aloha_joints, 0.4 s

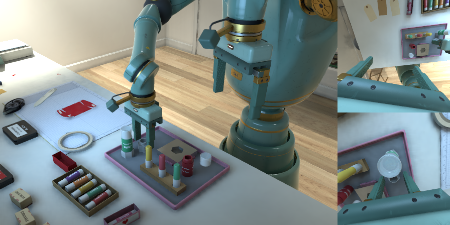R joints 82 -10 -103 51 -122 85 -157, 509 77 776, 0 0 -100, 28 -96 0, 50. L joints -18 126 21 120 135 -77 62, 412 338 1012, 0 0 -100, 0 -100 0, 110. Torso joints 292. Camera 765 790 1297, -37 -79 -50, -91 42 1
[-0.316, 2.198, 0.359, 2.094, 2.362, -1.352, 1.078, 1.00, 1.434, -0.183, -1.799, 0.886, -2.131, 1.488, -2.736, 0.45, 0.292]

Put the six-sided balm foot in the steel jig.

[-0.316, 2.198, 0.360, 2.094, 2.362, -1.352, 1.078, 1.00, 1.424, -0.186, -1.802, 0.873, -2.132, 1.477, -2.739, 0.45, 0.292]
